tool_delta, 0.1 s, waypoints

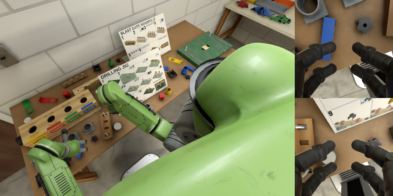R -154 655 313, -6 97 22, 96 0 27, 22, tips 19 -19 147, 18 19 147, -18 19 147, -18 -19 147. L -352 706 112, -6 97 22, 96 0 27, 21, tips 18 19 147, 18 -19 147, -18 -18 147, -18 19 146. Base. Camera 815, 0 86 50, 100 0 0

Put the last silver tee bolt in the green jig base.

R519535507500485500499t500500500m500500500r500500500 L520539505500500500499t500500500i500500500m500500500r500500500 B500500500
